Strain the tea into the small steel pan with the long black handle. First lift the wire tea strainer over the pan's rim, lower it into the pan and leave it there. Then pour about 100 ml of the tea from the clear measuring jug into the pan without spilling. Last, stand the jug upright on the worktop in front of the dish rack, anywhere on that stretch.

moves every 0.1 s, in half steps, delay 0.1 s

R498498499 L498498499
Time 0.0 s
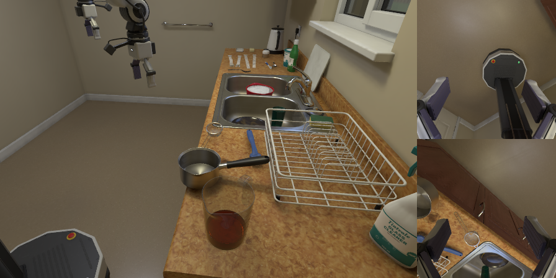C532 R453568448500600500437500578096e404465408 L375549544500600500563500422096e319459499

R498504499 L498504499
R498518499e504524505 L498518499e507524504
R497536498e505542503 L497536498e505542503
R498548499e505552503 L497548498e505552503
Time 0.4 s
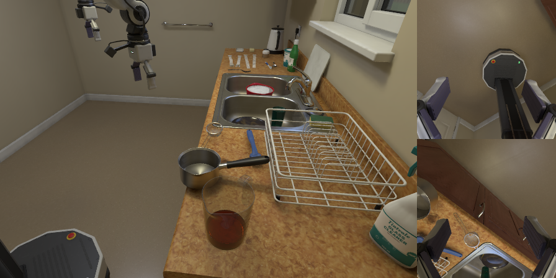C532 R453571448500600500437500578096e404466408 L375552544500600500563500422096e319460499

R498550499e506552506 L498550499e507552504
R498548499e507550504 L499548497e509550505
R497538498e503546502 L498538496e505548503
R497522498e500536500 L497522498e502538501
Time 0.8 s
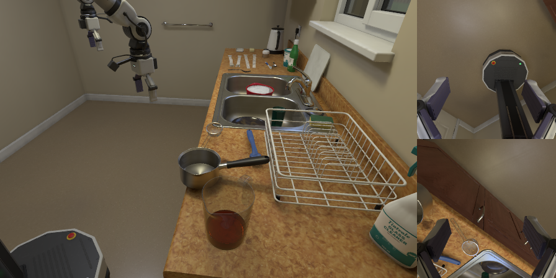C532 R453581448500600500437500578096e404476408 L375562544500600500563500422096e320470500

hold
hold
hold
hold
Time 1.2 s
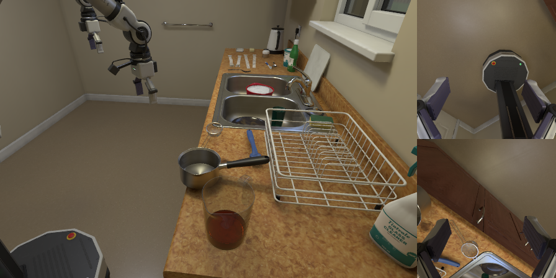C532 R453583448500600500437500578096e404480408 L374564544500600500563500422096e319474499

hold
R508504498500498500460
R518510497500494500460
R537524497500490500460
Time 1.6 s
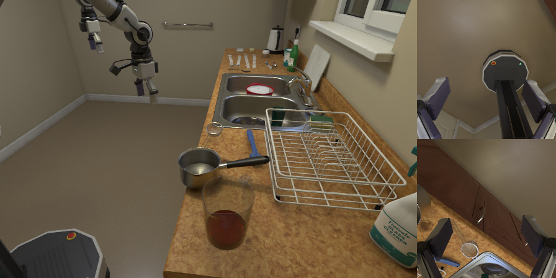C532 R454584448500600500436500577084e404480408 L374564544500600500563500422096e319474499

R553536497500486500469 L499498497
R568546499501482498500
R576552497501480498500
R581552498501478498500
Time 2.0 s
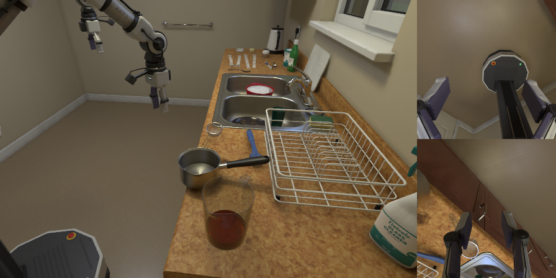C532 R466591448499600500428499570042e414488408 L375564544500600500563500422096e319474499

R583550499499478497500
R583548499499478497500
R583550499499476497500
R584552497501476498500
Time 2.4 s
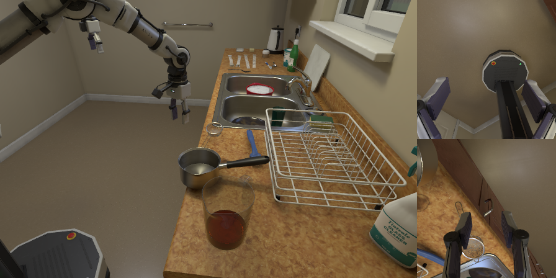C532 R483602447499600500418499558043e427503409 L375564544500600500563500422096e319474499

R580552499501478498500
R571550499502480497500
R557546499500482496500
R536534498500488496500
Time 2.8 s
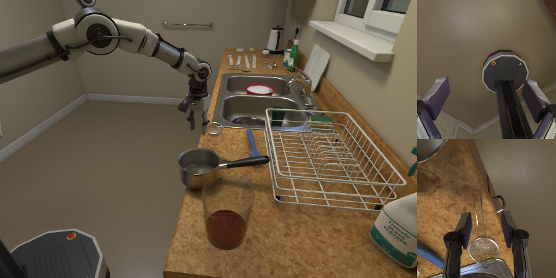C532 R499613447499600500410499545043e436522411 L375564544500600500563500422096e319474499

R519522500501492498500
R507508500
hold
hold
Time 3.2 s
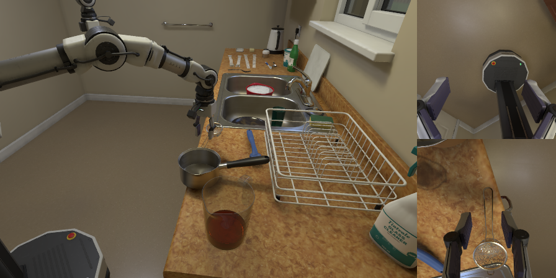C532 R503617447499600500408499540043e439533411 L375564544500600500563500422096e319474499

R496498500
hold
R496502500
R494506499
R492516498501502498500
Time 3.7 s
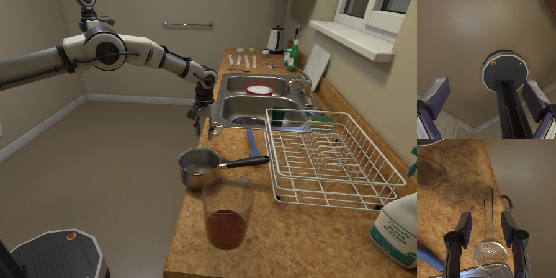C532 R503618447499600500408499540043e439533412 L375564544500600500563500422096e319474499

R490528497
R490538497500502500500
R494540499
R496536500
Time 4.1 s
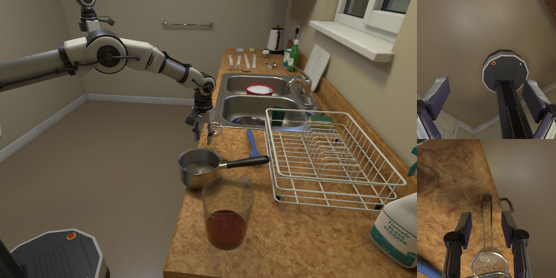C532 R502625447500600500409500541043e440536412 L375564544500600500563500422096e319474499

R497526498
R495516497
R497506498
R497502498
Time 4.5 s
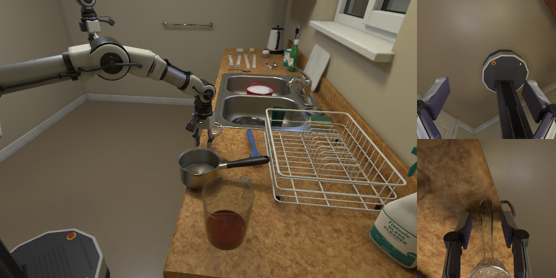C532 R502629447500600500409499541043e440539413 L375564544500600500563500422096e319474499

hold
hold
R496498500500500500460
R496498500500500500460
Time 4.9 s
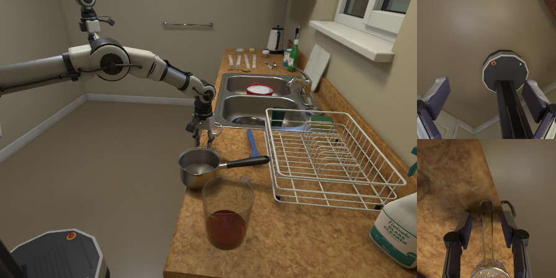C532 R502630447500600500409499541040e440540413 L375564544500600500563500422096e319474499

R497498498500500500460
R497496498
hold
hold
hold
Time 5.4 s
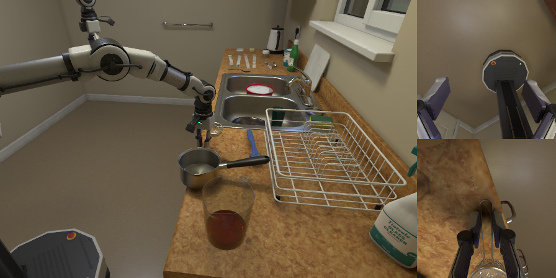C532 R502630447499600500409499541017e440540413 L375564544500600500563500422096e319474499

hold
hold
hold
R492496498
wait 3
R498490496
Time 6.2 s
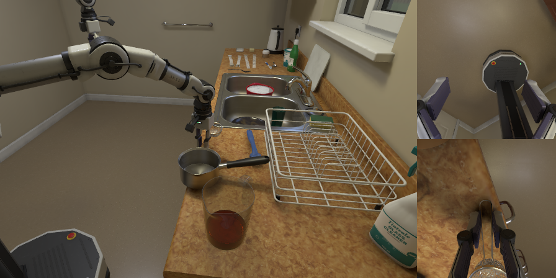C532 R502629447499600500409499541017e440539413 L375564544500600500563500422096e319474499

R500482493498498499500
R500468484496492500500
R502454473495484501500
R506442455489476503500
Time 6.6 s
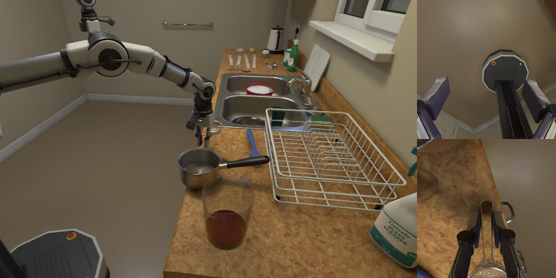C532 R503624444499600498407500536017e440535411 L375564544500600500563500422096e319474499

R507434441485472505500
R508436432481470505500
R509438428479468504500
R510440426477466503500
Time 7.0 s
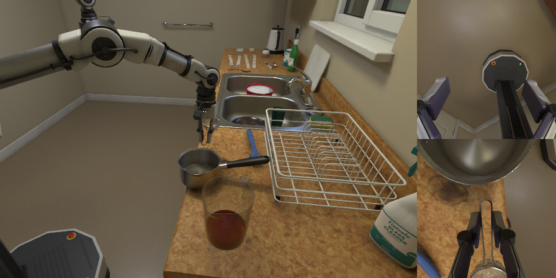C532 R505613433498599488402500518017e440529407 L375564544500600500563500422096e319474499

R510442426477466503500
R510446426477466500500
R509450428475468499500
R509452428476468497500
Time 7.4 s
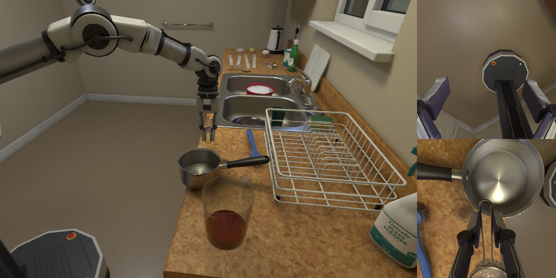C532 R508602418502596474400500494017e440521401 L375564544500600500563500422096e319474499

R506454429476468497500
R507460427477468495500
R507466427478466494500
R507478427477466491500
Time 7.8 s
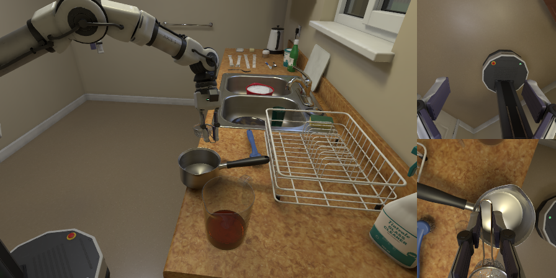C532 R510594404512591460404500472017e439512394 L375564544500600500563500422096e319474499

R506490429477468491500
R505504438480472490500
R504514451482476491500
R503516469488482493500
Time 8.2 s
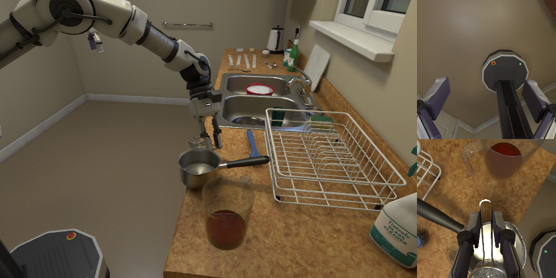C532 R512594389528583451413500450017e438506383 L375564544500600500563500422096e319474499

R500512484491488495500
hold
hold
hold
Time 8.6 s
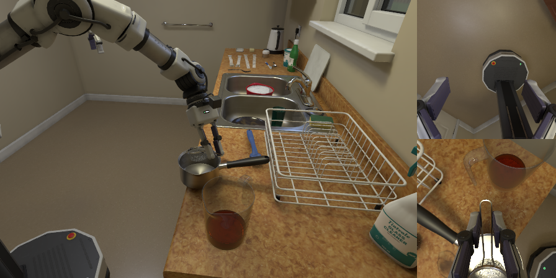C532 R512596387532580450416500446017e438506382 L375564544500600500563500422096e319474499

R496508500
R497520501
R497534501498500499500
R497542501498498499500
R497544501
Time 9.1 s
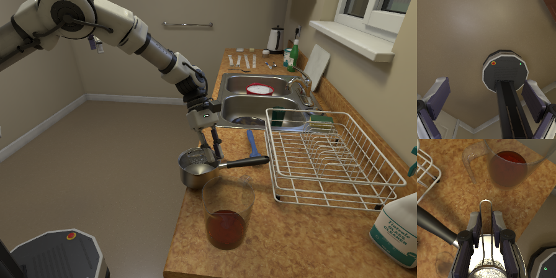C532 R512601387533580449416500446017e440510384 L375564544500600500563500422096e319474499

R497542501
R496532500
R495520501
R495510501
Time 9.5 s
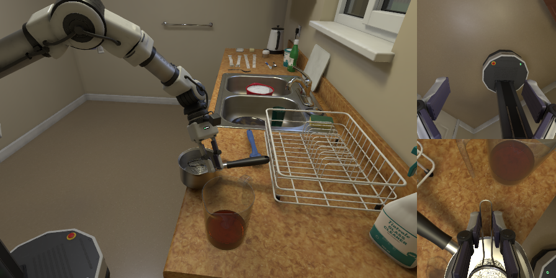C532 R512609387533580449416500445017e441513386 L375564544500600500563500422096e319474499

R496504500
hold
R496498500498500499514
hold
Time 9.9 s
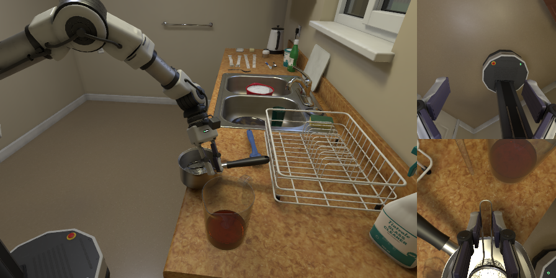C532 R512611387533580450417500445017e442515386 L375564544500600500563500422096e319474499

hold
R497496501
hold
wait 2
R496488502
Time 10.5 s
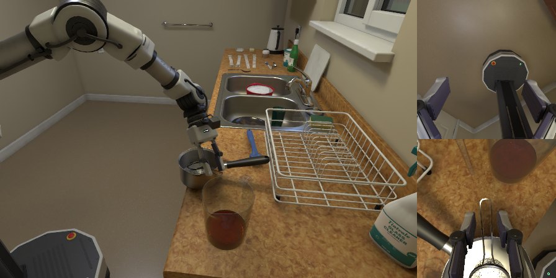C532 R512611387533579449417500445031e442515386 L375564544500600500563500422096e319474499

R496476502
R502460504498496496500
R513448501492490493500
R527446493487482490500
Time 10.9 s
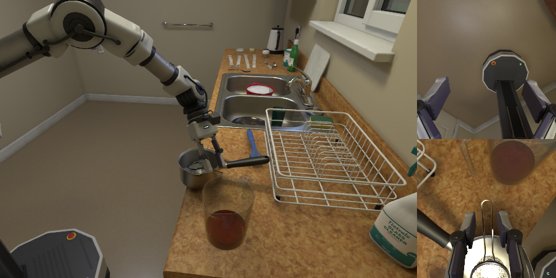C532 R513605388536578449418500443031e440511386 L375564544500600500563500422096e319474499

R539456482482478487500
R545478464482474484500
R545502452483472482500
R536522449485472482500
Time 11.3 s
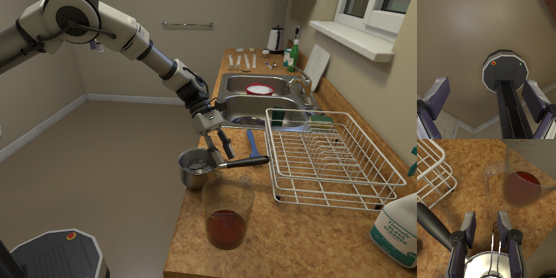C532 R522599383551568447428500431031e441511380 L375564544500600500563500422096e319474499

R526530450486476485500
R516528463491482488500
R507520476494490491500
R500510488
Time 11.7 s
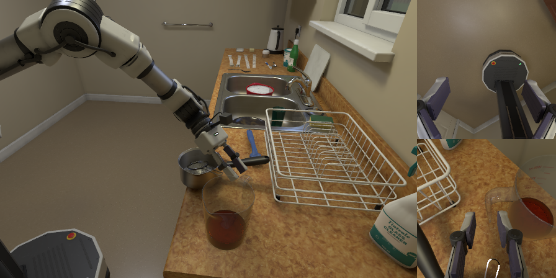C532 R527604374564559451439500421031e444516374 L375564544500600500563500422096e319474499

hold
hold
hold
R500502496
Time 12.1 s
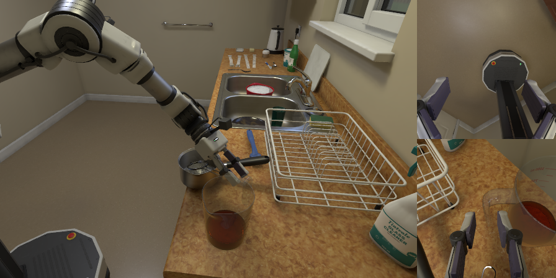C532 R528605373565558451440500420031e444516373 L375564544500600500563500422096e319474499

R505508489497500501500
R512518484
R517522480497502501500
R520524479
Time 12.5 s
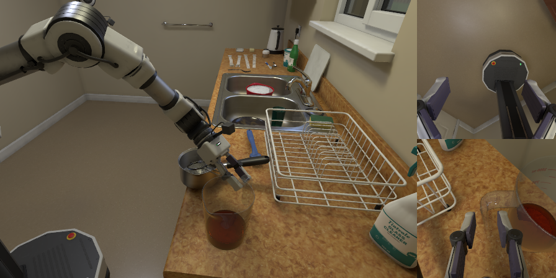C532 R530609370564557449439498421031e446521374 L375564544500600500563500422096e319474499

R520520479
R517514484
R512508488
R504504493
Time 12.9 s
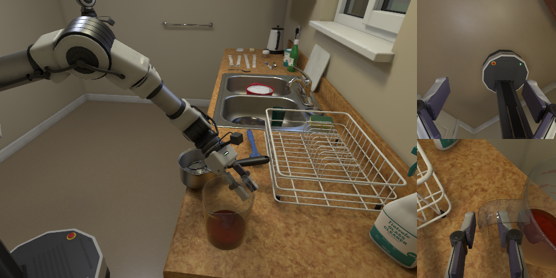C532 R535613367564557449439498421031e447526374 L375564544500600500563500422096e319474499

R500502496
hold
hold
hold
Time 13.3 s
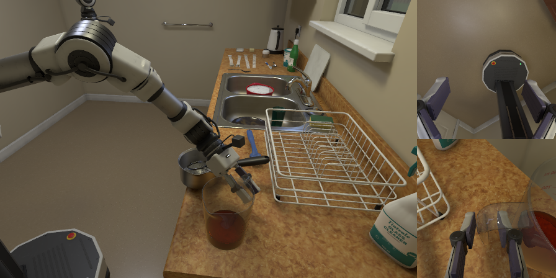C532 R535614366564557449439498421031e447527374 L375564544500600500563500422096e319474499

R496496500499500502469
hold
R497496501500500500500
hold
hold
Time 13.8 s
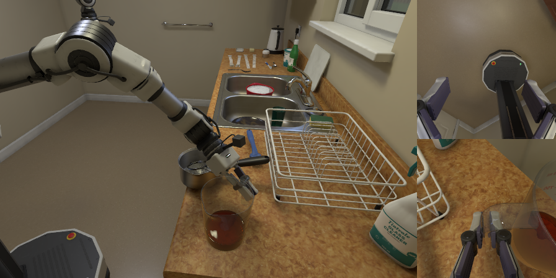C532 R535614366564558449439497421009e447527374 L375564544500600500563500422096e319474499

hold
hold
hold
hold
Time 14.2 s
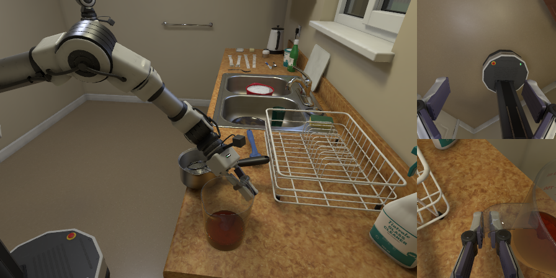C532 R535614366564558449439497421009e447527374 L375564544500600500563500422096e319474499

hold
R496496502
hold
hold
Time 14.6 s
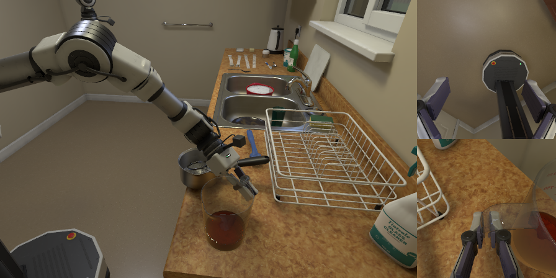C532 R535614366564558449439497421008e447527374 L375564544500600500563500422096e319474499

hold
R497490501
R497480501501500498500
R496460502502500497500
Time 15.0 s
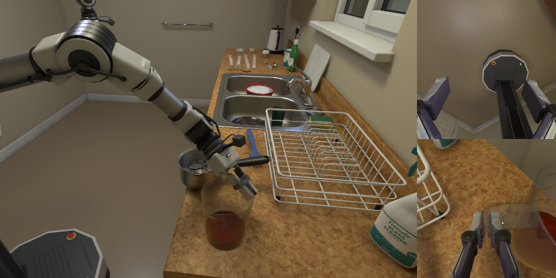C532 R535613367564558449439497421008e447526374 L375564544500600500563500422096e319474499

R494438506504500498500
R492412516508498495500
R492396525510498492500
R492390537514498488500
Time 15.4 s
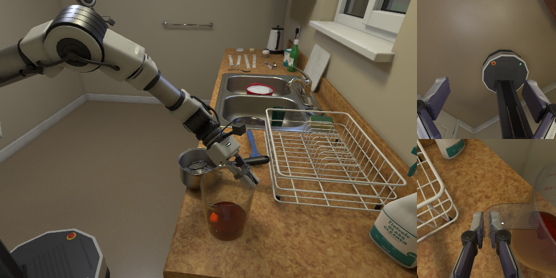C532 R535600369567558453440505420008e443515368 L375564544500600500563500422096e319474499

R491394546518498485500
R491396562520496482500
R489406573523498481500
R487418588526500481500
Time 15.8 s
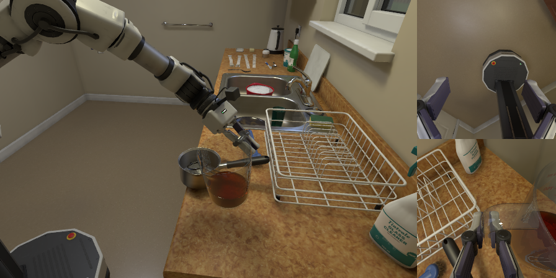C532 R534582377573557461442520421008e438505366 L375564544500600500563500422096e319474499

R485436598527500479500
R484454607528500477500
R484476612527502479500
R484496615527504479500
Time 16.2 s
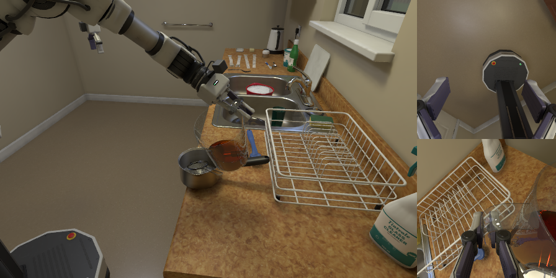C532 R532568399582551473447547430008e432496380 L375564544500600500563500422096e319474499

R483514616527506479500
R484532612527506479500
R482542606524506480500
R484546588521504480500
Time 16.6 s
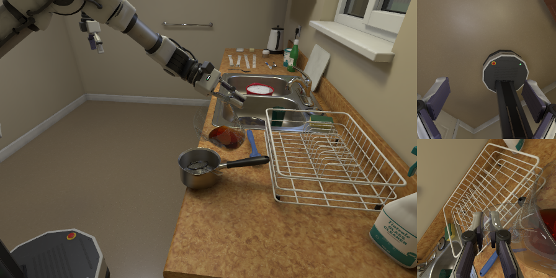C532 R530571420587544478452566442008e430499396 L375564544500600500563500422096e319474499

R484544572520502482500
R488534547515502486500
R491522527510502492500
R493508512
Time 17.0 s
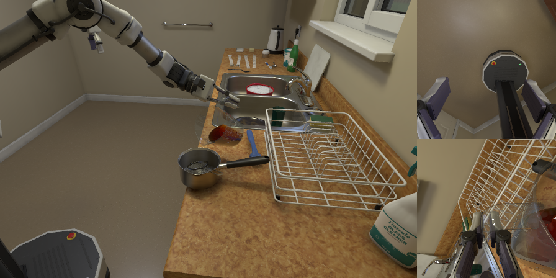C532 R528580435592535481460579454008e430508410 L375564544500600500563500422096e319474499

hold
hold
hold
hold
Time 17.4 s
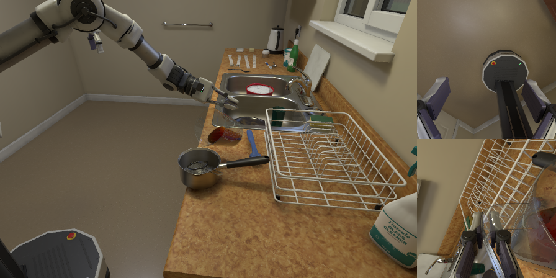C532 R527582436592534481461581455008e429510412 L375564544500600500563500422096e319474499

R497498498
R498498496
hold
hold
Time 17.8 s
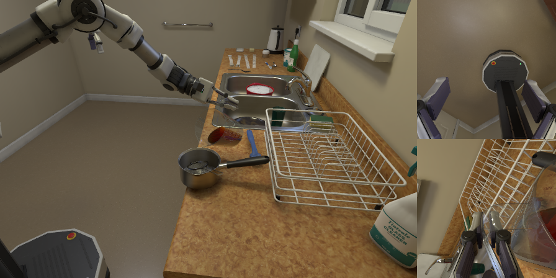C532 R528582436592534481461581455008e430510412 L375564544500600500563500422096e319474499

hold
hold
hold
hold
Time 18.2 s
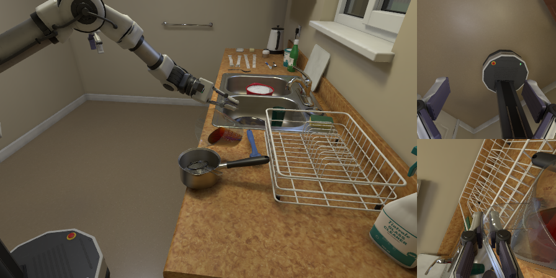C532 R528582436592534481461581455008e430510412 L375564544500600500563500422096e319474499

hold
hold
R493490496504500498500
R488486493509500494500
